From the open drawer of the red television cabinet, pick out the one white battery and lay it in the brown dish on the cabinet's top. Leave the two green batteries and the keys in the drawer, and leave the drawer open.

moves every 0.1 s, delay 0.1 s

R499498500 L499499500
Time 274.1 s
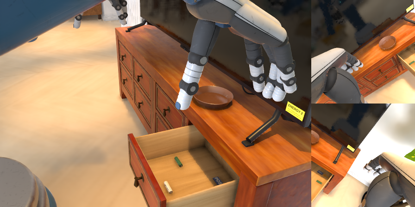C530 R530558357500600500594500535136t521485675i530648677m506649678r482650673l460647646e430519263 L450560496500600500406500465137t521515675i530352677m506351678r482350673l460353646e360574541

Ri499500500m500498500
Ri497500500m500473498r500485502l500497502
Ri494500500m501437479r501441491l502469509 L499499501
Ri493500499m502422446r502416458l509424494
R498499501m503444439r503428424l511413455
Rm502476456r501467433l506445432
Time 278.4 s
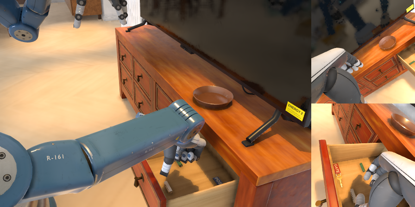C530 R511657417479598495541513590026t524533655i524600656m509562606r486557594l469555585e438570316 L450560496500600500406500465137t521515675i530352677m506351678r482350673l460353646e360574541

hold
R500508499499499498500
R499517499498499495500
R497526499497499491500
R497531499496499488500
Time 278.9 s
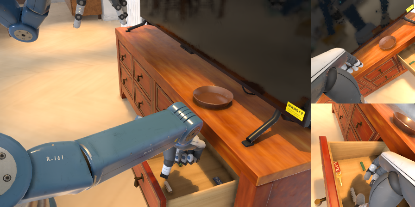C530 R511661417482598494540513591026t524533655i524600656m509562606r486557594l469555585e437571317 L450560496500600500406500465137t521515675i530352677m506351678r482350673l460353646e360574541

R497533500497499491500
R498531500498499495500
R500525500499500497500
R499519500
R499512500
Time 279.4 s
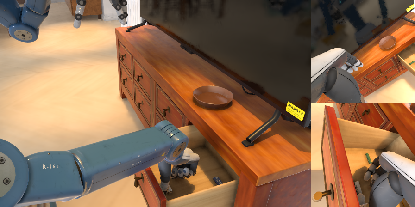C530 R511678417494599489541512591026t524533655i524600656m509562606r486557594l469555585e433576321 L450560496500600500406500465137t521515675i530352677m506351678r482350673l460353646e360574541

R499507499
hold
hold
Rt500504500i500500501
Rt500507500i500496501
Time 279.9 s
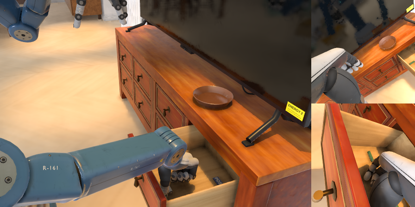C530 R511681417495599489541512591026t524533655i524599655m509562606r486557594l469555585e432577323 L450560496500600500406500465137t521515675i530352677m506351678r482350673l460353646e360574541

hold
R498500499i500496501
Ri500496501
Rt500501500i500496501
Rt501502500i501496501
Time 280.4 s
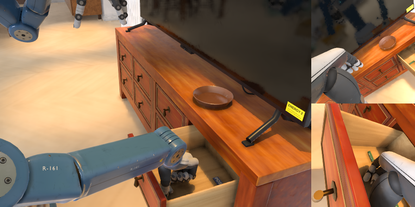C530 R511681417495599489541512591016t524540655i524594656m509562605r486557594l469555585e432577322 L450560496500600500406500465137t521515675i530352677m506351678r482350673l460353646e360574541

Rt501503500i501495500
Ri500495500
Rt500503500i500495500
R499500500t500503500i500495501
Rt500503499i501495500
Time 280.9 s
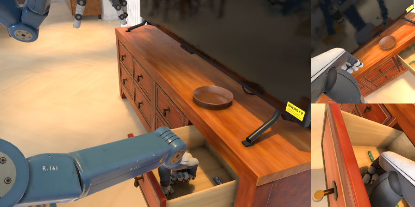C530 R511681416495599489541512591010t525543655i525588656m509562605r486557594l469555585e432577322 L450560496500600500406500465137t521515675i530352677m506351678r482350673l460353646e360574541

Rt500504500i501495500
Rt500504500i501495500
Ri500495500
Rt500499500i500499500
Rt500501499i500499499m500500499r500500499l501500499
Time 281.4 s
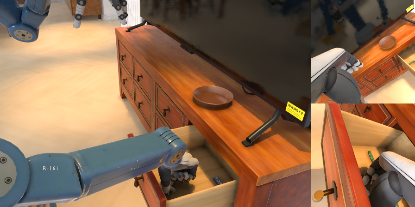C530 R511681416495599489541512591002t525548655i526581657m509562605r486557594l469555585e432577322 L450560496500600500406500465137t521515675i530352677m506351678r482350673l460353646e360574541

Rt500502498i500498498m500500496r500501496l501501497
Rt500505498i500496498m500499495r500500496l501501496
Ri500497499m500500495r500500496
Rm500500495r500500496l500500496
R499499500t501504499i501497499m500500496r500500496
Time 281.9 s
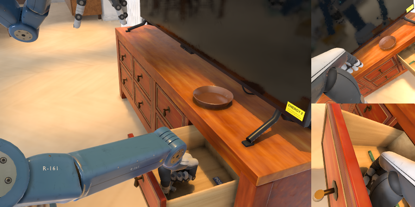C530 R511681416495599489541512590000t524550654i526579655m509561600r486557590l470556581e432577323 L450560496500600500406500465137t521515675i530352677m506351678r482350673l460353646e360574541

R499500500i501496499m500500496r500501496l501501497
Rt501505499i501495499m500500496r500501496l501501497
Rm500500496r500501496l501501497
Rt501506498m500500496r500501496l500501497
Rm500501497l500501497
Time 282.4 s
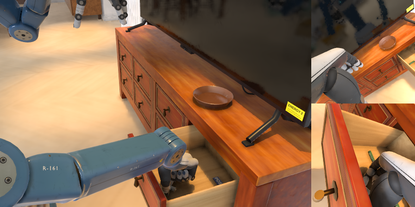C530 R511681416495599489541512590000t524550654i527577656m509562594r486558584l470558576e432577323 L450560496500600500406500465137t521515675i530352677m506351678r482350673l460353646e360574541

Rm500501497r499501498
R499498500m500502498r499502498l500501498
R499495500
R500491500
R500482499t501507498i501494498r500502499
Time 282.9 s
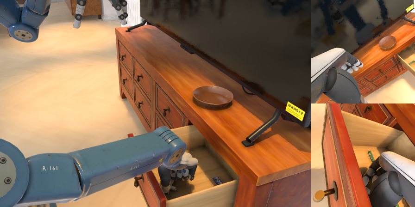C530 R511681416495599489541512590000t524550654i527578656m509564589r486560580l469559573e432577322 L450560496500600500406500465137t521515675i530352677m506351678r482350673l460353646e360574541

R500473499
R500464501
R500458503500500499500
R501453505500499498500
R502450509499499497500
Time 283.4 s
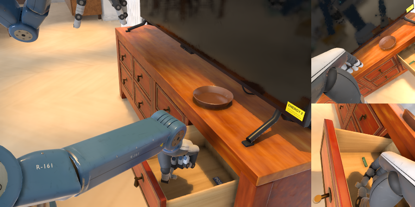C530 R511666417496599489541511590000t524551655i527578657m509564589r486561579l469559572e433574315 L450560496500600500406500465137t521515675i530352677m506351678r482350673l460353646e360574541

R505450514499500496500
R507451520499500496500
R511454526499499495500
R513457530499499495500
R515461534499499495500
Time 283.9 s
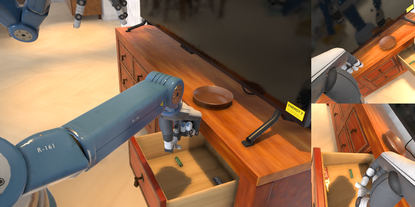C530 R515640425505599489541508591000t524551655i527578657m509564589r486561579l469559572e438569315 L450560496500600500406500465137t521515675i530352677m506351678r482350673l460353646e360574541

R517464536499499494500
R518469539499499494500
R519474541499500494500
R520477544500500494500
R521479545500499494500
